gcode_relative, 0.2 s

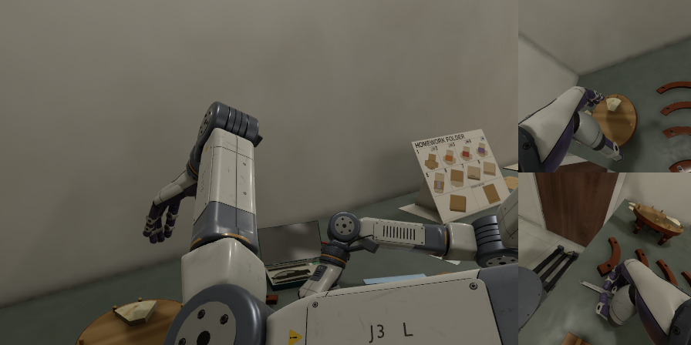R 463 -186 755, -27 16 -95, 50 86 0, 0, tips 18 35 106, 19 56 107, 7 44 69, -10 41 61, -21 40 56. L 649 6 1017, 0 0 -100, -100 0 0, 96, tips 15 12 123, 21 -106 124, 4 -106 125, -13 -107 122, -28 -104 102. Base. Camera 232 476 1296, 48 -84 -26, -87 -49 -4

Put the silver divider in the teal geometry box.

T1 G91 G1 X-0.7 Y-0.3 Z6.5 A0.0 B0.0 C0.0 S0.0
